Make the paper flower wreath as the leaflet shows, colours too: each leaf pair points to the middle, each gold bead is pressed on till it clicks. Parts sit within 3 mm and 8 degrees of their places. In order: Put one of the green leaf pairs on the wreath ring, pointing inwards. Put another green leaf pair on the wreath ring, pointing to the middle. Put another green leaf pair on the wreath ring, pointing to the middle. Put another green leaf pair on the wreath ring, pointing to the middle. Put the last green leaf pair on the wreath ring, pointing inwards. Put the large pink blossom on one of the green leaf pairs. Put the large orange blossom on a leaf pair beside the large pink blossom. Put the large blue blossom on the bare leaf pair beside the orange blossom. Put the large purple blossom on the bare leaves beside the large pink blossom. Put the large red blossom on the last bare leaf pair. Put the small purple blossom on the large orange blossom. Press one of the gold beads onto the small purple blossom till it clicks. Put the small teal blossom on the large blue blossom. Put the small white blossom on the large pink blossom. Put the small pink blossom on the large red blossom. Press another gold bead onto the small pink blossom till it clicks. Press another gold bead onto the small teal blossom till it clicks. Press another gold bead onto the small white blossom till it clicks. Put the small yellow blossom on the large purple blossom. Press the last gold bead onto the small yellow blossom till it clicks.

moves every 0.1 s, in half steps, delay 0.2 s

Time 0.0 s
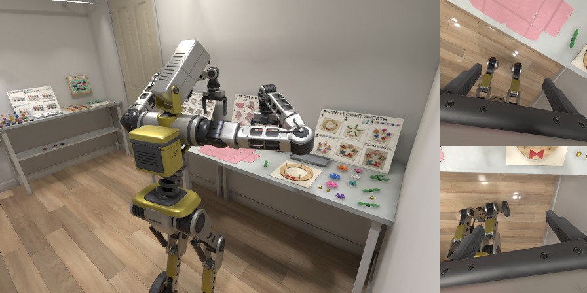C524 R547606496500600500590500456110e563580432 L489591561500600500590500456110e418546570

hold
L501512512
L502530528500496500500
L502550542500494500500
L502566550500494500500
L502566544500494500500
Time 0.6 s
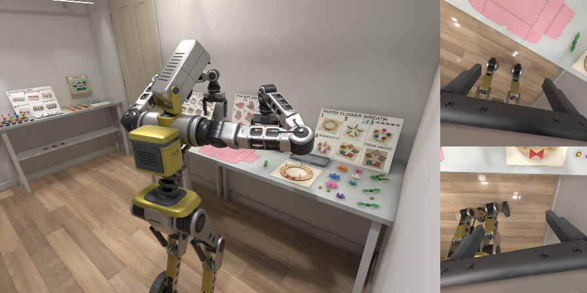C524 R547606496500600500590500456110e563580432 L489595565500600500591500458110e418548571

L503552530500494500500
L501530516
L500512504
hold
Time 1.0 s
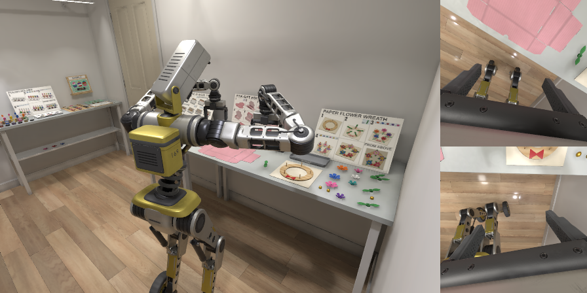C524 R547606496500600500590500456110e563580432 L489608573500600500592500462110e417555575

L500500500
hold
B498500495
B494500483
B488500467
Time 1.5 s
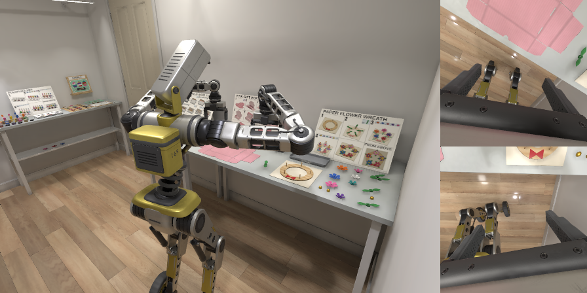C524 R547606496500600500590500456110e563580432 L489609574500600500592500462110e417556575

R500500496 L502498496 B483501452
B479501440
R500500498 B477501434
B476502432
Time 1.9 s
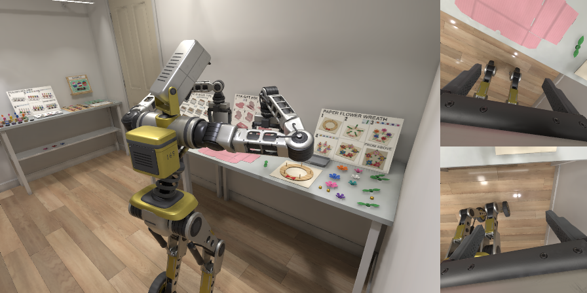C524 R546606482500600500586500448110e557580417 L496609565500600500589500454110e425556573

B477502435
R498498500 B480501442
B484501453
B489501468
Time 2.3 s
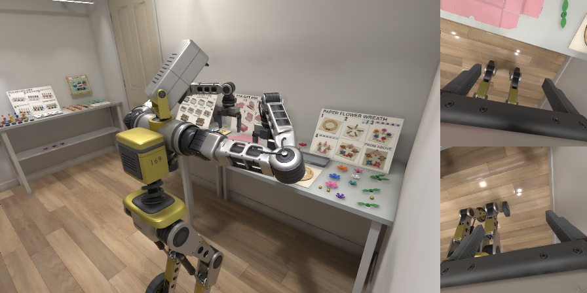C524 R540606452500600500573500432110e537579385 L508609542500600500577500437110e440556565

B495500484
R500500504 B502500492
L500502504 B509500487
B515499475
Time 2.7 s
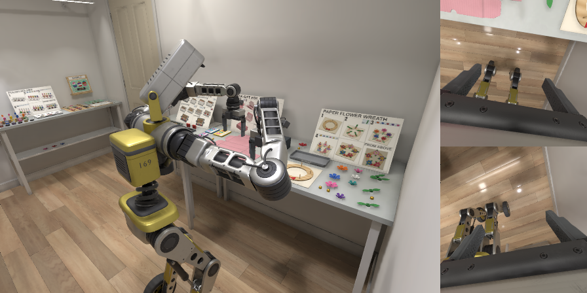C524 R534605436500600501566500425110e525579371 L512608530500600500570500429110e447556560

L502500500 B521499462
R502502498 B528499450
B533498441
L502502500 B537498434
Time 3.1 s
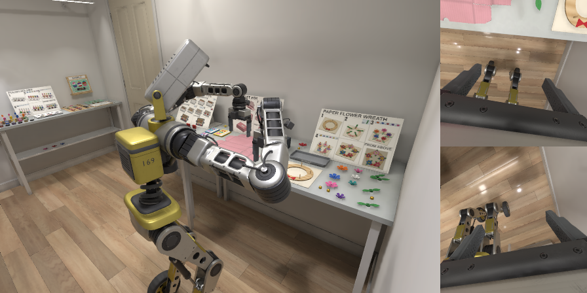C524 R537605433500600500560500420110e524580368 L522609528500600500565500424110e458556562

R500500498 B540497428
R500500498 B541497425
B542497424
B542497425
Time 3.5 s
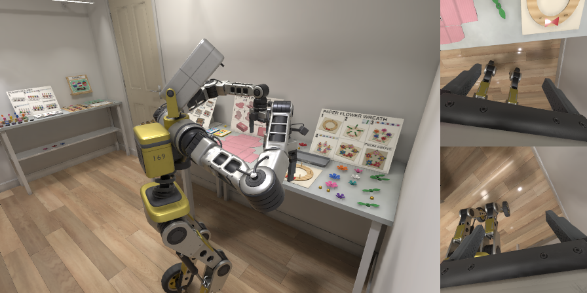C524 R543605421500600500543500410110e517579360 L547609517500600500549500413110e491556563

B540497428
B537498434
B532498441
B527498450
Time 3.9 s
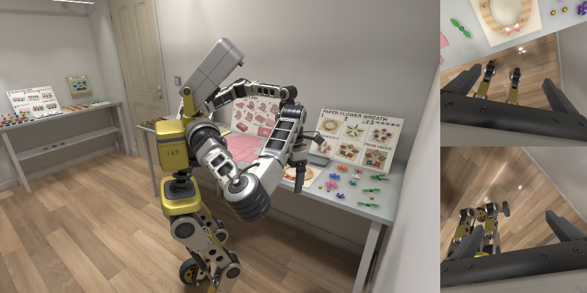C524 R547606406500600500522500402110e507579352 L572609499500600500528500404110e529556556

B522499460
B516500472
R500500502 B508500485
R500498502 L498498504 B503500497
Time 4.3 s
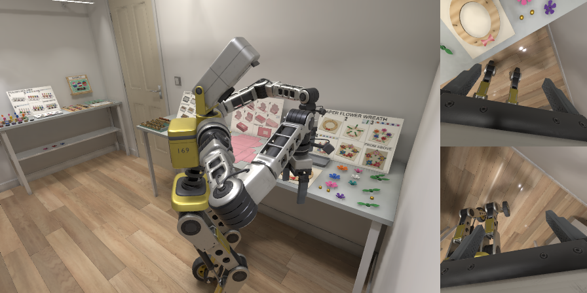C524 R547606395500600500506500400110e499579349 L587609482500600500512500401110e553556546

L498498502 B503500509
B506500520
R502502502 B510500530
R502502502 L500502502 B514501540
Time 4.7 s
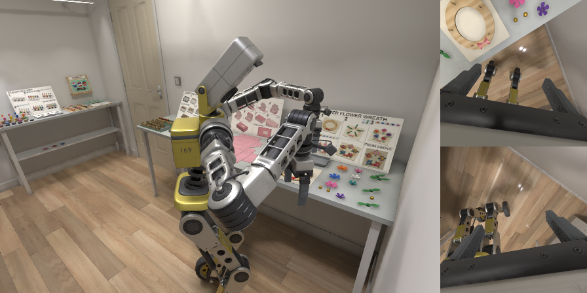C524 R549605394500600500505500400110e501580349 L589608481500600500511500401110e556556545

B518501549
B520501558
L502500502500498500500 B522501564
B524502570
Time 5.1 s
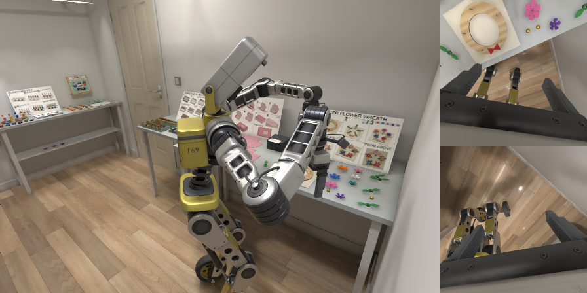C524 R564606404500600500516500401110e522580353 L594609495500600500522500403110e553556555

R500500502 B526502574
B527502577
B527502579
B526502579
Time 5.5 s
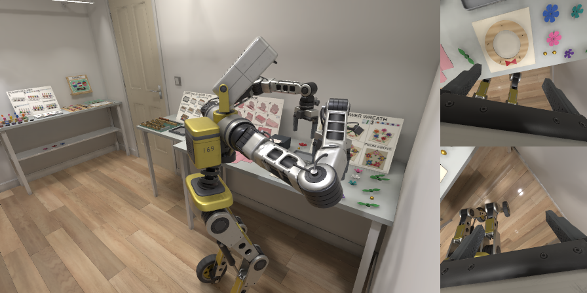C524 R588606425500600500537500407110e558581367 L598609521500600500543500410110e546556571

B526502577
B525502573
B524501569
B521501563
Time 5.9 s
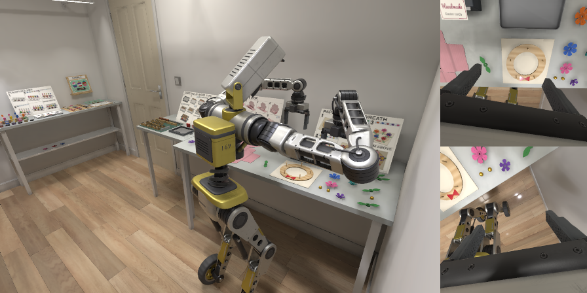C524 R609606455500600500558500418110e593581391 L596609550500600500563500423110e533556586

B519501556
B516501547
B513500538
L500500498 B509500528
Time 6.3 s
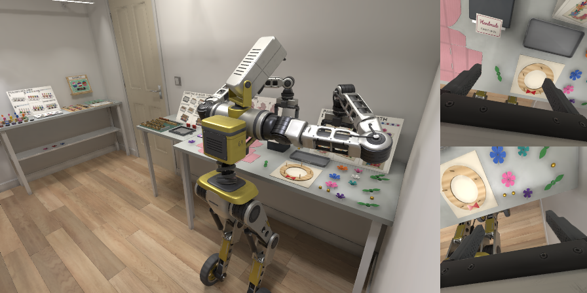C524 R620606482500600500573500431110e618581417 L589609573500600500577500436110e521556597

R500500498 Le500492496 B506500517
R500500496 L502500498500502500500 B503500507
L502498498
hold
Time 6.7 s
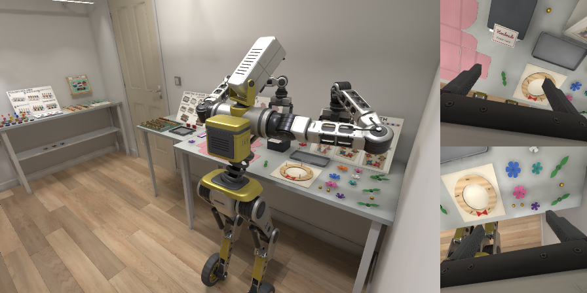C524 R624606496500600500578500438110e627581430 L584609583500600500583500444110e514555600

hold
hold
R516514495500508500460
R533530487500516500460
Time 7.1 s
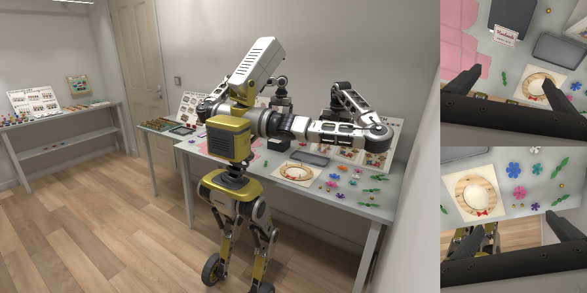C524 R624606495500600500579500438110e626580429 L584609583500600500582500443110e514555600

R548546480500524500460
R560558475500530500460
R566566472500532500469
R570568472502532498500
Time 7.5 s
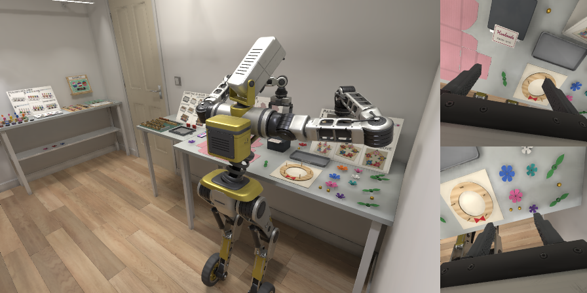C524 R630612493500600500571500430061e620570423 L584609583500600500582500443110e514555600

R570570472500532498500
R568572472500532498500
R566576474500532498500
R564578475500532498500
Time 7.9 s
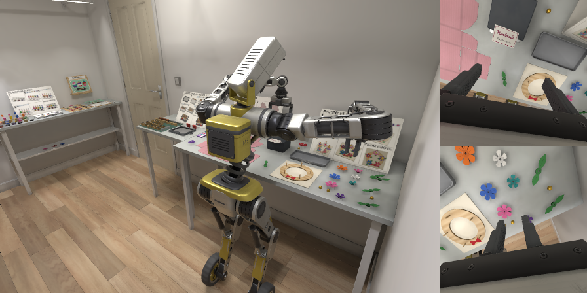C524 R645627487500600500552500415030e617566421 L584609583500600500582500443110e514555600

R560580475500532500500
R556580477500532500500
R551576482500532498500
R541568485500532498500
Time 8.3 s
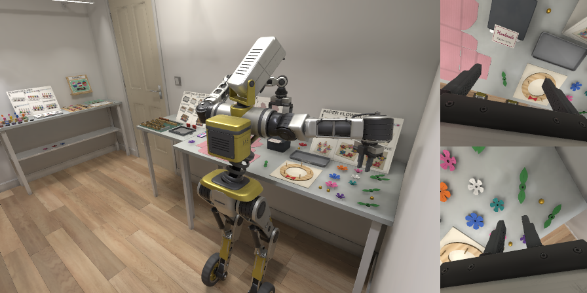C524 R659644481500600500530500405030e620570423 L584609583500600500582500443110e514555600

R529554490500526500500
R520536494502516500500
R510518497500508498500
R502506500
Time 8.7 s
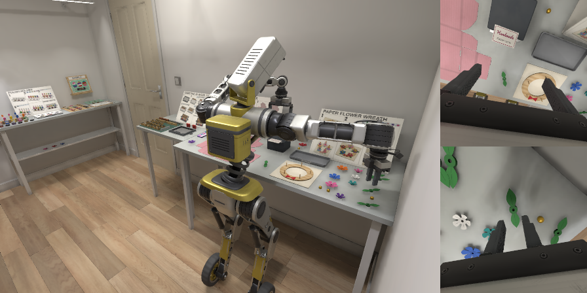C524 R668658477499600500508500400030e624577427 L584609583500600500582500443110e514555600

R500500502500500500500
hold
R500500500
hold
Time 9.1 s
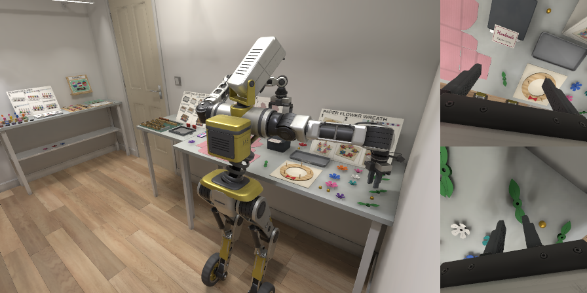C524 R669661477500600500505500400030e625579427 L584609583500600500582500443110e514555600

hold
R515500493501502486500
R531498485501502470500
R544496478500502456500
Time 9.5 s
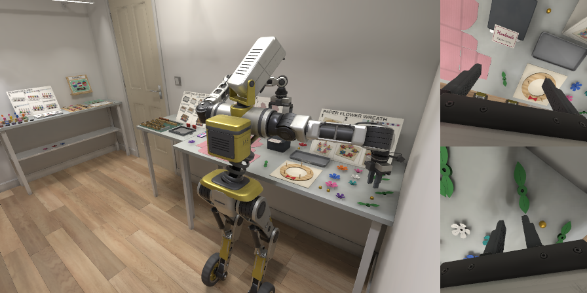C524 R669661477500600500505500400030e625579427 L584609583500600500582500443110e514555600

R552496476502504448500
R544496480502502456500
R529496488501500470500
R516498495501500484500
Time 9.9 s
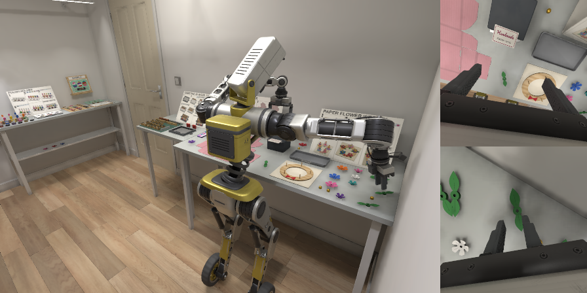C524 R678660473530595500502499400030e622572425 L584609583500600500582500443110e514555600

hold
hold
hold
R498518500
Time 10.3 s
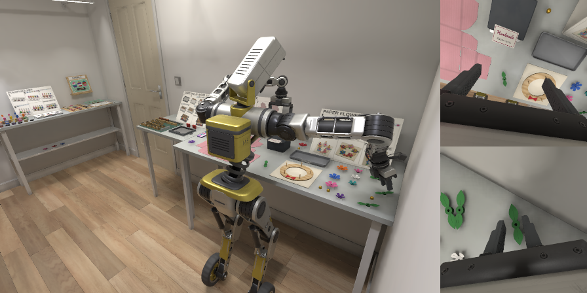C524 R683660471543590501502500400030e621570424 L584609583500600500582500443110e514555600

R498536498
R500536498
R500524500
R498516500
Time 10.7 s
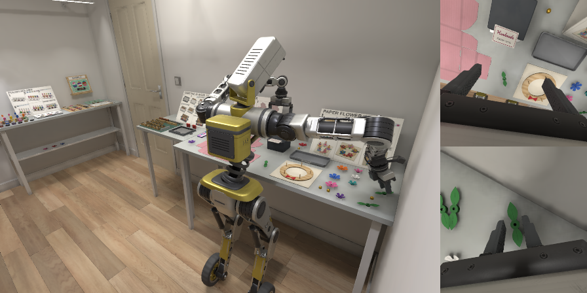C524 R682665471543590501502500400030e622572425 L584609583500600500582500443110e514555600

R500508500
hold
R500500500
R500500500500500500480
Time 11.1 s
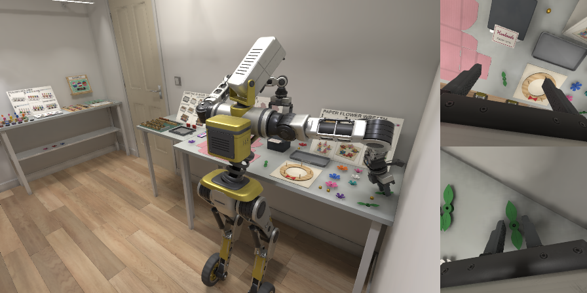C524 R682668471543590501502500400030e623574425 L584609583500600500582500443110e514555600

hold
hold
hold
hold
